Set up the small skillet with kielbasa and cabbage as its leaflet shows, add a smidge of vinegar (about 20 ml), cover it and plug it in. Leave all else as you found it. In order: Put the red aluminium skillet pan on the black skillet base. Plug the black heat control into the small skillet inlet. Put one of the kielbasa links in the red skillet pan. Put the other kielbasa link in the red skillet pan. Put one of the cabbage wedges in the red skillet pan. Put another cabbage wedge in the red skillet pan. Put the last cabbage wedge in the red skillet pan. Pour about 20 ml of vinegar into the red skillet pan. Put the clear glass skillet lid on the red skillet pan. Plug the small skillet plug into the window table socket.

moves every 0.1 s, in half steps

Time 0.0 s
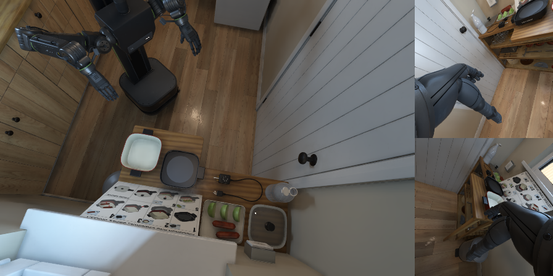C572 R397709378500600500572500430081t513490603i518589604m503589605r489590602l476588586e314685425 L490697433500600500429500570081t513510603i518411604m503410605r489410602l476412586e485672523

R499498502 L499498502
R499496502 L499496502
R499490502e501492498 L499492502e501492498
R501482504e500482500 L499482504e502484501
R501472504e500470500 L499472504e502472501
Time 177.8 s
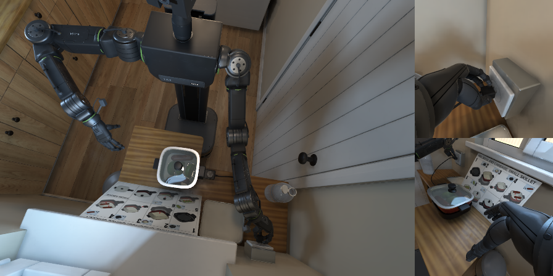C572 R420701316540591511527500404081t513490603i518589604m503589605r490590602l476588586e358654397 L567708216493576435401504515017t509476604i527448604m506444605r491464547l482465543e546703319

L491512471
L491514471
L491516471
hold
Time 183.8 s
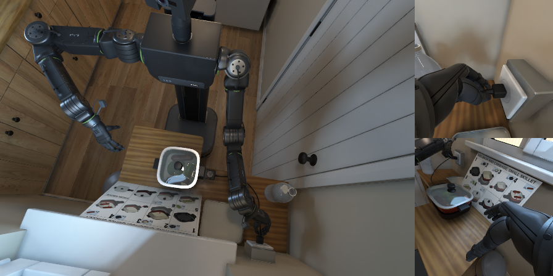C572 R420701315540591511527500404081t513490603i518589604m503589605r490590602l476588586e358655397 L568710221504571430400500495004t511470605i520452606m505456605r491466553l482467548e543707322

hold
L501500502
hold
hold
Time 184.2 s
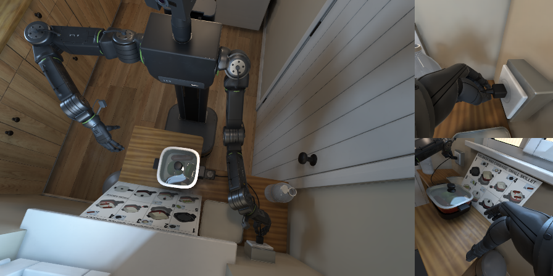C572 R420702315540591511527500404081t513490603i518589604m503589605r490590602l476588586e358655397 L568710221503571430400500495004t511471605i520452606m505456605r491466553l482467548e543707322

hold
hold
L502500499t500499500i500502500
L502500492500502500500t500501500i500499500
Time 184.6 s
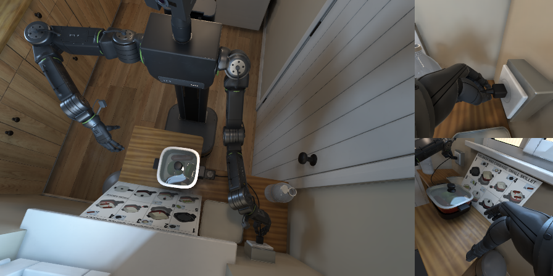C572 R420701315540591511527500404081t513490603i518589604m503589605r490590602l476588586e358655397 L568710221503571430400500495004t511471605i520452606m505456605r491466553l482467548e543707322

Lt500501500m500499500
Lt500502500i500497500m500498500
L500502494t501502500i500496500m500497500
Lt501504500i500494500m500495500
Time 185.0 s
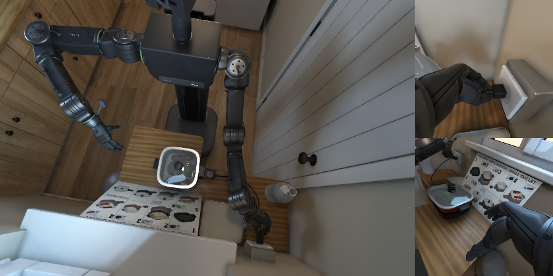C572 R420701316540591511527500404081t513490603i518589604m503589605r490590602l476588586e358655397 L568710221503571430400500496007t511473605i519452606m505455605r491466553l482467548e544706321

Lt501508499i501487500m500489500r500500501l500500501
Lt501512499i501483499m500484500
Lt502519499i500479498m500482500r500500502
Lt502519499i500488499m500486500l501500501
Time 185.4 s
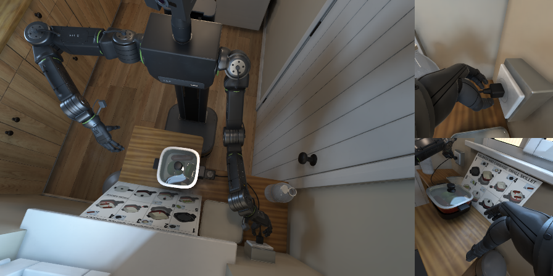C572 R420702315540591511527500404081t513490603i518589604m503589605r490590602l476588586e358655397 L567711220503571430400500496036t512485604i520434605m505438605r491466554l482467549e543706321

Lt501508500i500496500
Lt500500501i500501501
L503498505
L502498507t500497500
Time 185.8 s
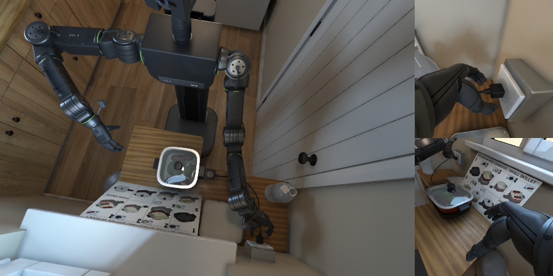C572 R420701315540591511527500404081t513490603i518589604m503589605r490590602l476588586e358655397 L568711220503571430400500496050t513492605i520430605m505430605r491466556l483467550e543706321

L502498509
L503498513
L504492522
L508486531
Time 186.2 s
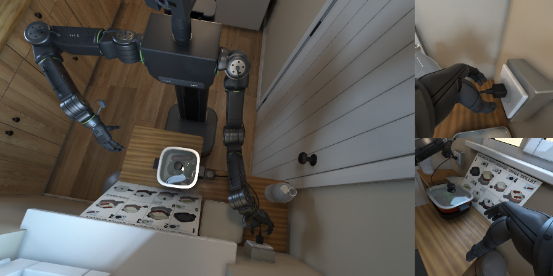C572 R420702315540591511527500404081t513490603i518589604m503589605r490590602l476588586e358655397 L568710222503571430400500496048t513491604i520430605m505430605r491466556l483467550e544708322

L510476546500502500500e492522523
L510466563500504500500e469528529
L506458572500512500500e451532535
L500454577500522500500e445530537
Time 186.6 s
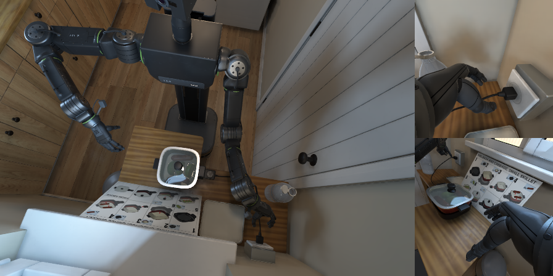C572 R420701315540591511527500404081t513490603i518589604m503589605r490590602l476588586e358655397 L569705230501571430400500499048t513491604i520430605m505430605r491466556l483467550e540712327

L497456574500532500500e448526534
L494458569500538500500e449518528
L495466557500536500500e454510519
L495474542500528500500e460502512
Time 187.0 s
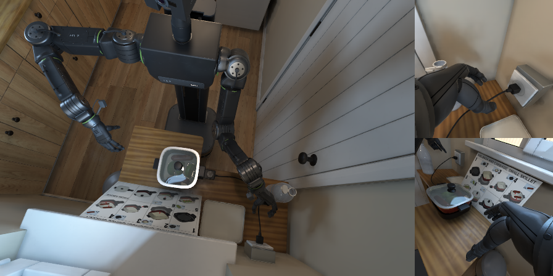C572 R420702315540591511527500404081t513490603i518589604m503589605r490590602l476588586e358655397 L567699240489571430401500516048t513491604i520430605m505430605r491466556l483467550e532716332

L497484526500518500500e472498505
hold
hold
hold
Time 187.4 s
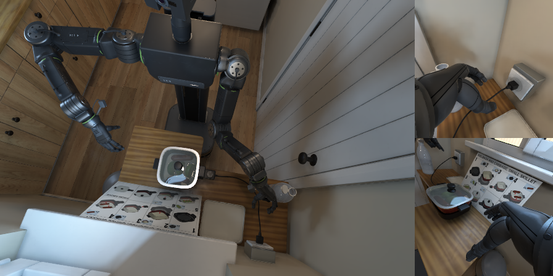C572 R420702315540591511527500404081t513490603i518589604m503589605r490590602l476588586e358654397 L566697244482571432403500526048t513491604i520430605m505430605r491466556l483467550e529716333

hold
hold
hold
hold
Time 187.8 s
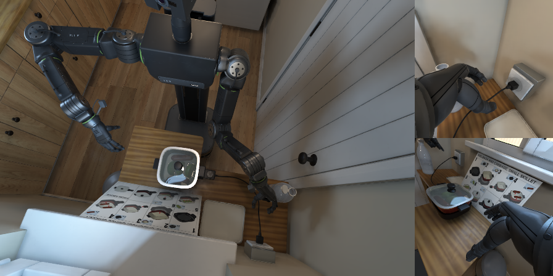C572 R420702315540591511527500404081t513490603i518589604m503589605r490590602l476588586e358654397 L566697244482571432403500526048t513491604i520430605m505430605r491466556l483467550e528715333

hold
hold
hold
hold
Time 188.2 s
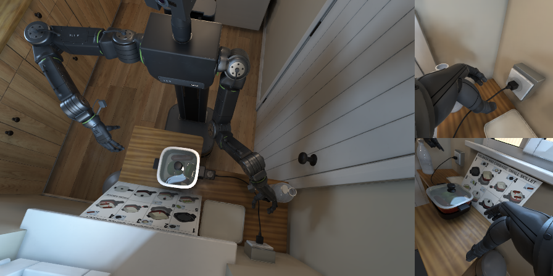C572 R420702315540591511527500404081t513490603i518589604m503589605r490590602l476588586e358654397 L566697244482571432403500526048t513491604i520430605m505430605r491466556l483467550e528715333

hold
hold
hold
hold
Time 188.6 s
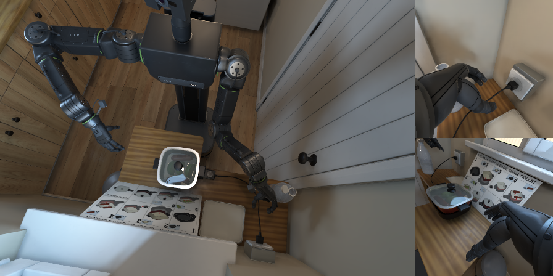C572 R420702315540591511527500404081t513490603i518589604m503589605r490590602l476588586e358654397 L566697244482571432403500526048t513491604i520430605m505430605r491466556l483467550e528715333

hold
hold
hold
hold
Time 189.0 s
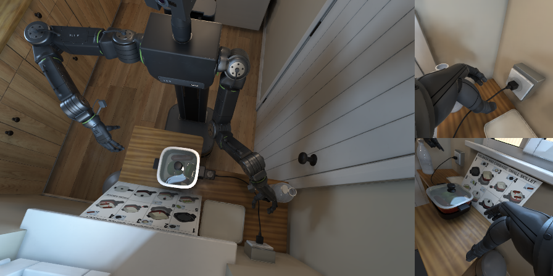C572 R420702315540591511527500404081t513490603i518589604m503589605r490590602l476588586e358654397 L566697244482571432403500526048t513491604i520430605m505430605r491466556l483467550e528715333

done
